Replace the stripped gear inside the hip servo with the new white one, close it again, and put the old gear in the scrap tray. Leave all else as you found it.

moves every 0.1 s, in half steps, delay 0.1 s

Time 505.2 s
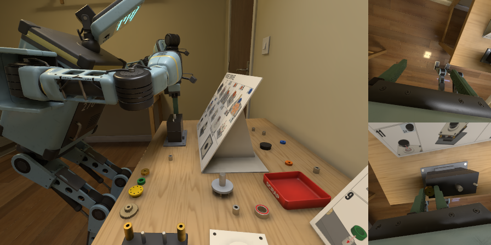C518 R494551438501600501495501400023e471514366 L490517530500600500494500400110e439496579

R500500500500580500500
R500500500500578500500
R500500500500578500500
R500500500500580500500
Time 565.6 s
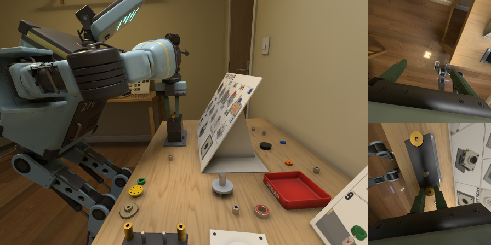C518 R492548411500600500600500494023e462503341 L490517530500600500494500400110e440496579

R500508500
R498508500
R498508500
R500508500
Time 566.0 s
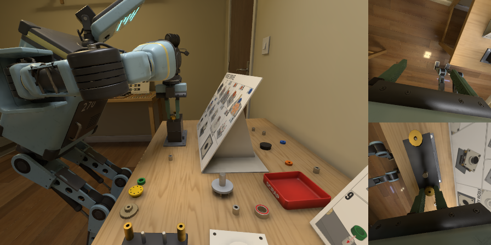C518 R492549411500600500600500494023e462503341 L490517530500600500494500400110e440496578

R500506500
R498506500
hold
R500500500
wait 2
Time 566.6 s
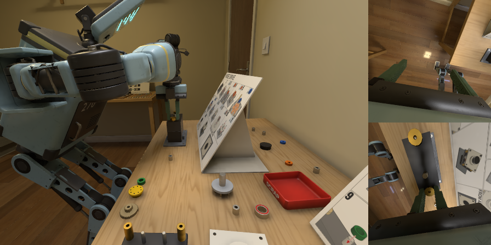C518 R492550411500600500600500494023e462504340 L490517530500600500494500400110e440496579

hold
hold
hold
R498500500
hold
hold
hold
hold
hold
R500500500
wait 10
R500500500500504500500
R500500500500516500500
R500500500500526500500
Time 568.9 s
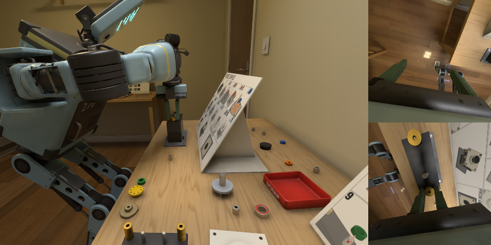C518 R492550411500600500600500492023e462504340 L490517530500600500494500400110e440496579

R500500500500530500500
R500500500500530500500
R500500500500532500500
R500500500500532500500
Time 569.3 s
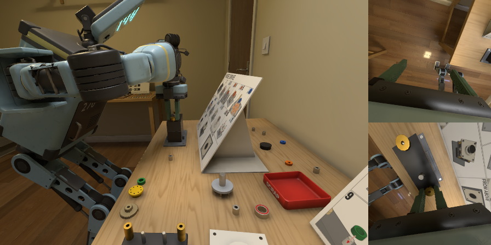C518 R492550411500600500595500470023e462504340 L490517530500600500494500400110e440496579

R500500500500530500500
R500500500500530500500
R500500500500530500500
R500500500500530500500
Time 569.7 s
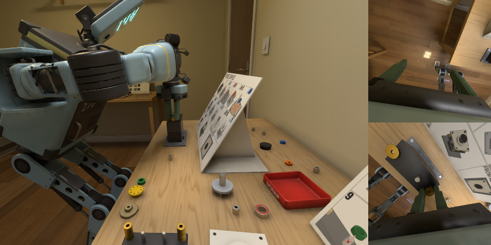C518 R492550411500600500585500448023e462504340 L490517530500600500494500400110e440496579

R500500500500530500500
R500500500500532500500
R500500500500532500500
R500500500500530500500
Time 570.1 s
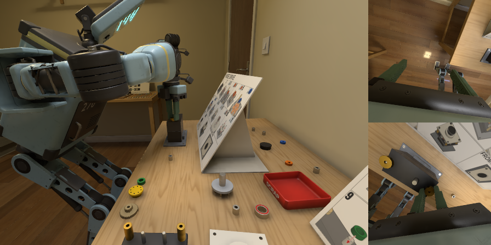C518 R492550411500600500571500430023e462504340 L490517530500600500494500400110e440496578

R500500500500530500500
R500500500500530500500
R500500500500530500500
R500500500500526500500
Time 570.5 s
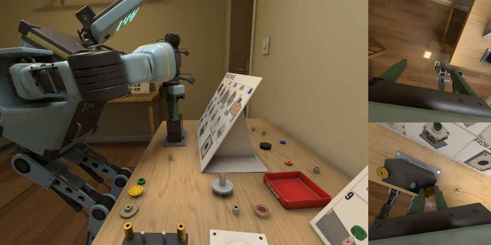C518 R492550411500600500553500415023e462504340 L490517530500600500494500400110e440496578

R500500500500516500500
hold
hold
R500500500500508500500
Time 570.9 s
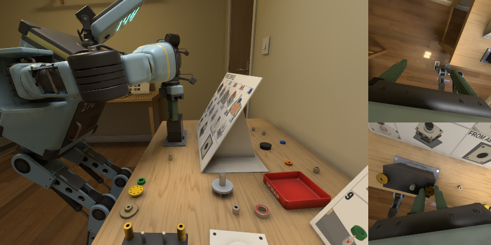C518 R492550411500600500544500410023e462504340 L490517530500600500494500400110e440496578

R500500500500538500500
R500500500500564500500
R500500500500576500500
R500500500500578500500
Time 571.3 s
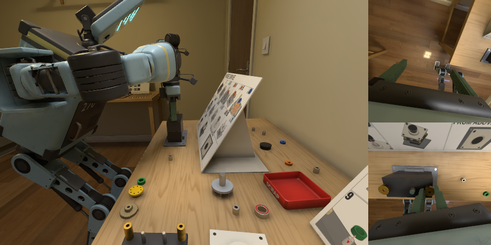C518 R492550411500600500513500401023e462504340 L490517530500600500494500400110e440496578

R500500500500576500500
R500500500500576500500
R500500500500578500500
R500500500500578500500
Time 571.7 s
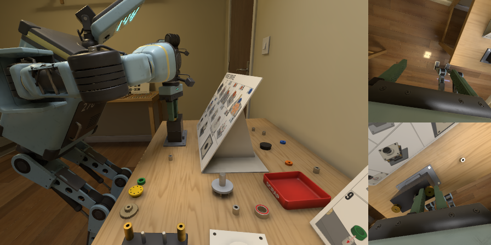C518 R492550411500600500456500410023e462504340 L490517530500600500494500400110e440496579

R500500500500576500500
R500500500500576500500
R500500500500578500500
R500500500500568500500
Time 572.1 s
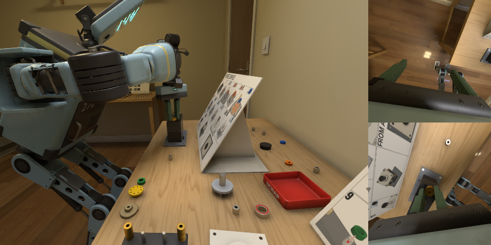C518 R492550411500600500414500449023e462504341 L490517530500600500494500400110e440496578

R500500500500538500500
hold
hold
R500500500500500500515
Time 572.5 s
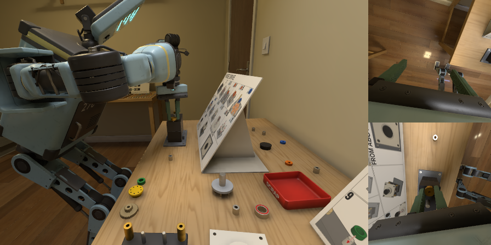C518 R492550411500600500404500471023e462505341 L490517530500600500494500400110e440496578

R500500500500500500513
hold
hold
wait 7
R500500500500492500500
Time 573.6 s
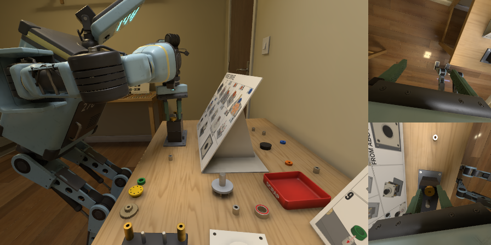C518 R492550411500600500404500471036e462505341 L490517530500600500494500400110e440496578

R500500500500470500500
R500500500500448500500
R500500500500440500500
R500500500500438500500
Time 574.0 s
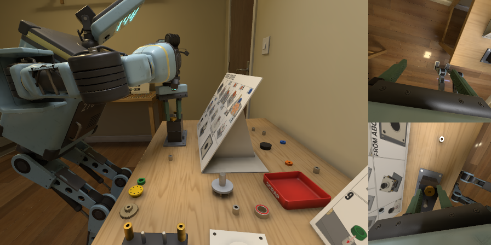C518 R492550411500600500412500452036e462505341 L490517530500600500494500400110e440496578

R500500500500438500500
R500500500500438500500
R500500500500438500500
R500500500500440500500
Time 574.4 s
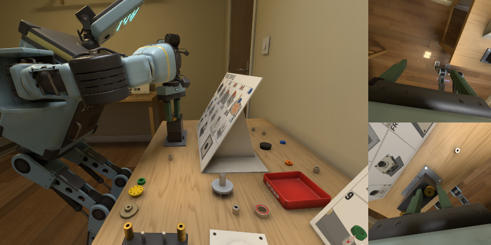C518 R492550411500600500444500417036e462506341 L490517530500600500494500400110e440496578

R500500500500440500500
R500500500500438500500
R500500502500438500500
R500500500500438500500
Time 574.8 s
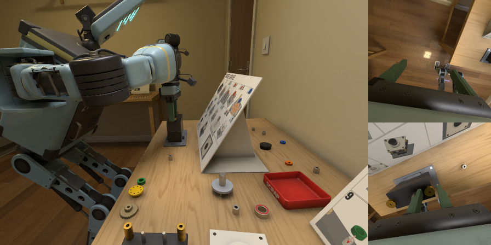C518 R492550411500600500486500401036e462506341 L490517530500600500494500400110e440496578

R500500500500440500500
R500500500500440500500
R500500500500438500500
R500500498500438500500
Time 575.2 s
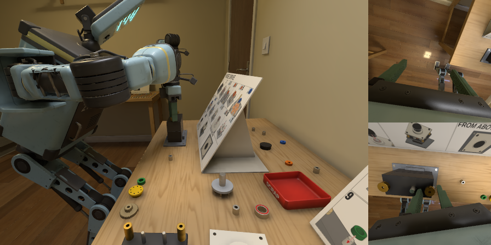C518 R492550411500600500532500405036e462507341 L490517530500600500494500400110e440496578

R500500498500438500500
R500500500500438500500
R500500500500440500500
R500500500500440500500
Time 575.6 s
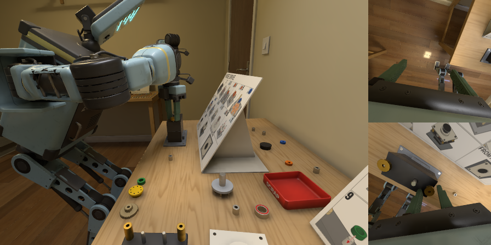C518 R492550411500600500572500430036e462508341 L490517530500600500494500400110e440496578

R500500500500438500500
R500500500500438500500
R500500502500438500500
R500500502500440500500
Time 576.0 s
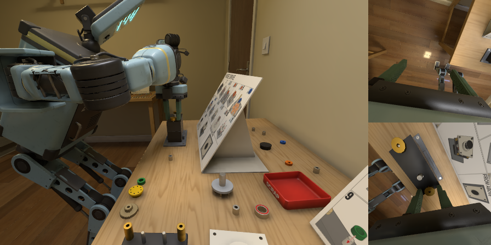C518 R492550411500600500595500470036e462508341 L490517530500600500494500400110e440496578

R500500500500440500500
R500500500500438500500
R500500500500446500500
R500500500500470502500
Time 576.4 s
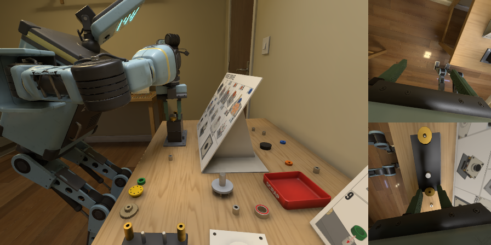C518 R492550411500600500599500516036e462509341 L490517530500600500494500400110e440496579

hold
hold
hold
hold
R502500500
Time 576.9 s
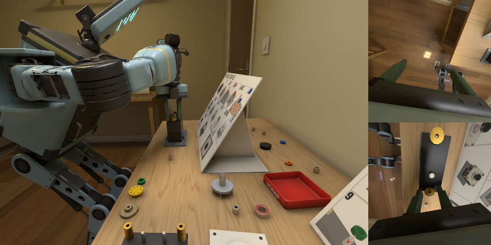C518 R492550411500600500596500528036e462509341 L490517530500600500494500400110e440496578

hold
hold
R500500500500500500495
hold
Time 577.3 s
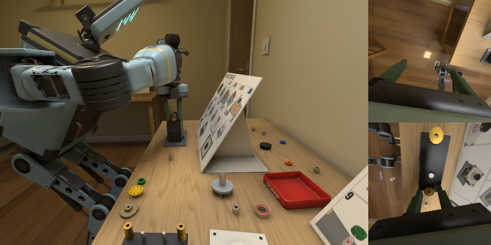C518 R493550411500600500596500528036e462509341 L490517530500600500494500400110e440496578

R500500500500500500495
hold
R500500500500500500495
hold
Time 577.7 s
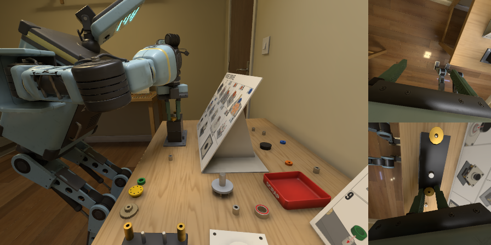C518 R492550411499600500596501528024e462509341 L489517530500600500494500400110e440496578

R500500500500500498495
hold
hold
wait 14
R500500500500510502500
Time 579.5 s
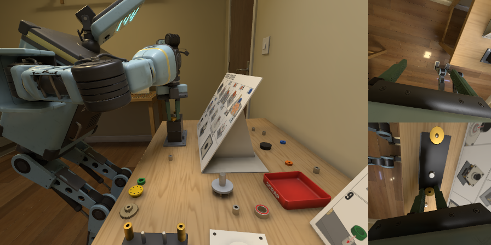C518 R492550411500600500596500528023e462509341 L490517530500600500494500400110e440496578

R500500500500540500500
R500500500500566500500
R500500500500576500500
R500500500500580500500
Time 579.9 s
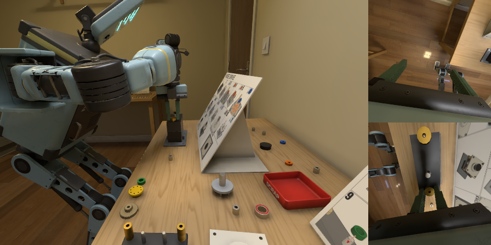C518 R492550411500600500600500502023e462509341 L490517530500600500494500400110e440496578

R500500500500580500500
R500500500500580500500
R500500500500578500500
R500500500500578500500
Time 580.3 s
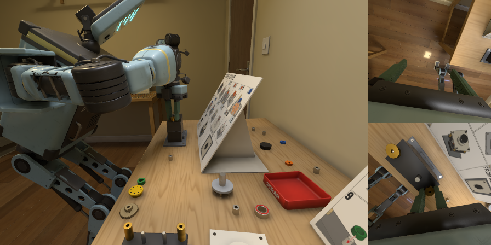C518 R492550411500600500583500445023e462509341 L490517530500600500494500400110e440496578

R500500500500580500500
R500500500500580500500
R500500500500580500500
R500500500500580500500
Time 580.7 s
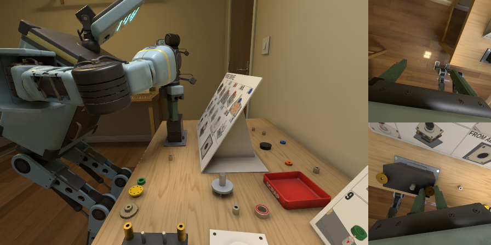C518 R492550411500600500538500408023e462510341 L490517530500600500494500400110e440496579

R500500500500578500500
R500500500500578500500
R500500500500580500500
R500500500500580500500
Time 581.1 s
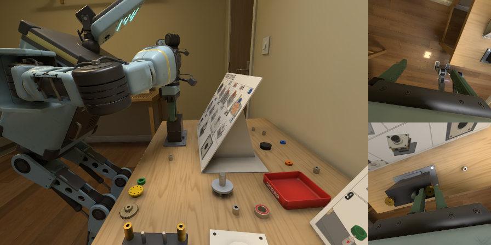C518 R492550411500600500480500402023e462510341 L490517530500600500494500400110e440496579

R500500500500580500500
R500500500500580500500
R500500500500578500500
R500500500500578500500
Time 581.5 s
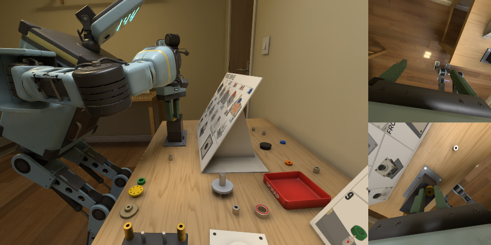C518 R492550411500600500423500437023e462511341 L490517530500600500494500400110e440496578

R500500500500570500500
R500500500500540500500
R500500500500512500500
hold
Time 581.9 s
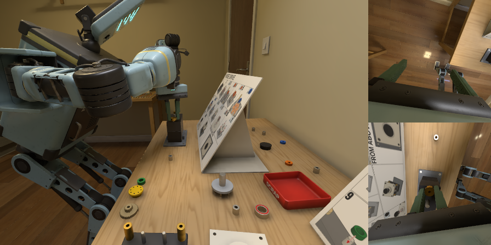C518 R492550411500600500404500471023e462511341 L490517530500600500494500400110e440496578

hold
R500500500500500500514
R500500500500500500513
hold
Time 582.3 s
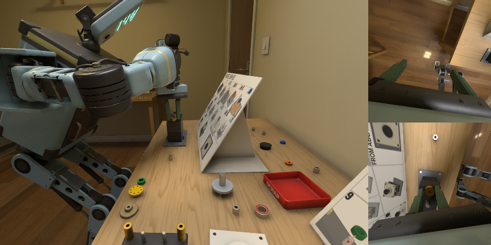C518 R492550411500600500404500472037e462511341 L490517530500600500494500400110e440496578

hold
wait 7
R500500500500492500500
R500500500500470500500
R500500500500448500500
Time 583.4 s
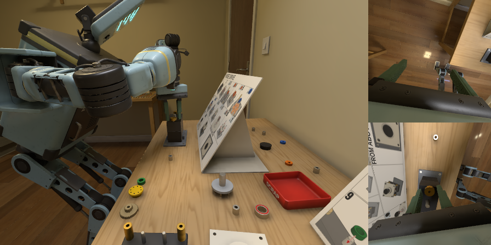C518 R492550411500600500405500469036e462511341 L490517530500600500494500400110e440496578

R500500500500440500500
R500500500500438500500
R500500500500438500500
R500500500500438500500
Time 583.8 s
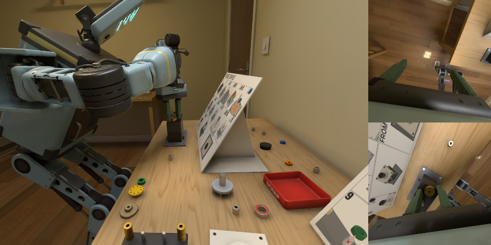C518 R492550411500600500426500433036e462512341 L490517530500600500494500400110e440496578

R500500500500440500500
R500500500500440500500
R500500500500438500500
R500500500500438500500
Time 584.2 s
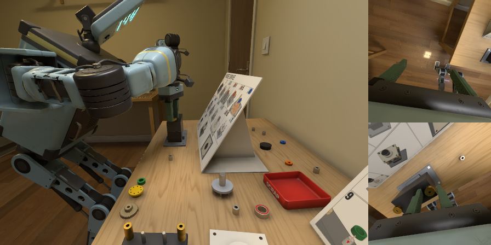C518 R492550411500600500464500407036e462512342 L490517530500600500494500400110e440496578

R500500500500438500500
R500500500500438500500
R500500500500440500500
R500500500500440500500
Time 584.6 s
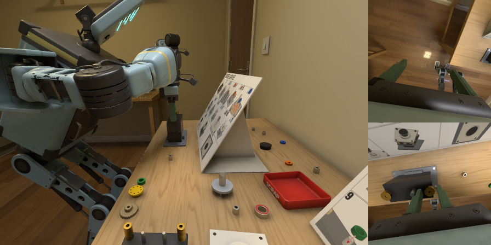C518 R492550411500600500510500400036e462512342 L490517530500600500494500400110e440496578

R500500500500438500500
R500500500500438500500
R500500500502438500500
R500500500502438500500
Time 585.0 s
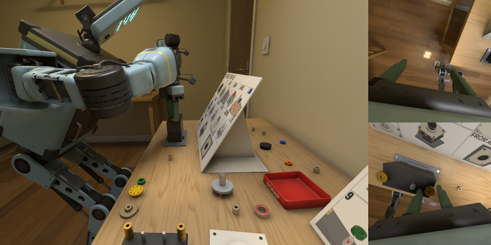C518 R492550411500600500553500415036e462512342 L490517530500600500494500400110e440496578

R500500500500440500500
R500500500500440500500
R500500500500438500500
R500500500500438500500
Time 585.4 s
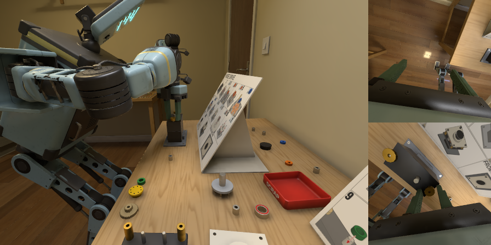C518 R492550411500600500585501448036e462512342 L490517530500600500494500400110e440496578

R500500500500438500500
R500500500500438500500
R500500500500440500500
R500500502500440500500
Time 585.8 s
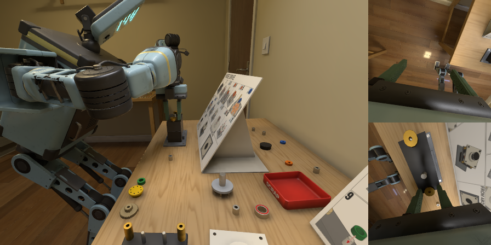C518 R492550411500600500600500492036e462512342 L490517530500600500494500400110e440496578

R500500500500446500500
R500500500500468500500
hold
R500500500
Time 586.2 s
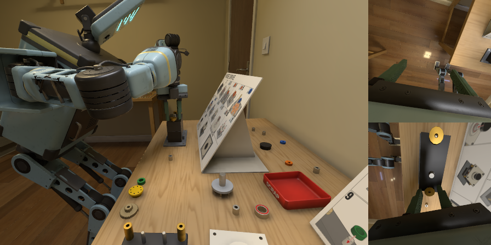C518 R492550411500600500596500529036e463512342 L490517530500600500494500400110e440496579

hold
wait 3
R500500500500500500495
hold
R500500500500500500495
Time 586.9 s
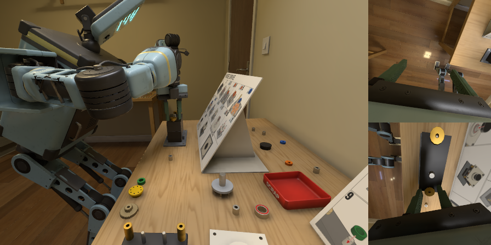C518 R492550411500600500596500529035e463512342 L490517530500600500494500400110e440496578

R500500500500500500495
hold
R500500500500500500495
hold
